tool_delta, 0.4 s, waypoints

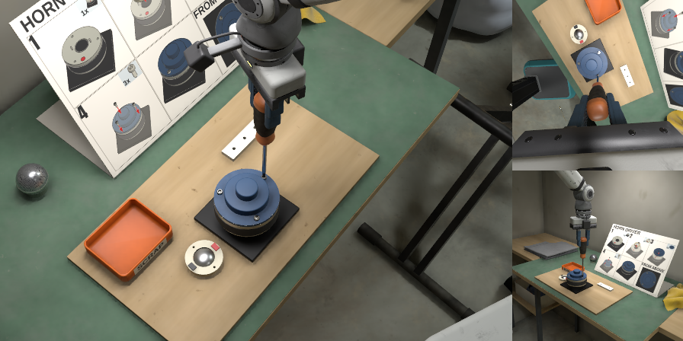R 17 764 582, 0 100 0, -49 0 87, 29. Camera 1014, 1 84 54, 100 -1 0

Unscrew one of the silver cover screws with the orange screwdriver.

R500500504500500500472
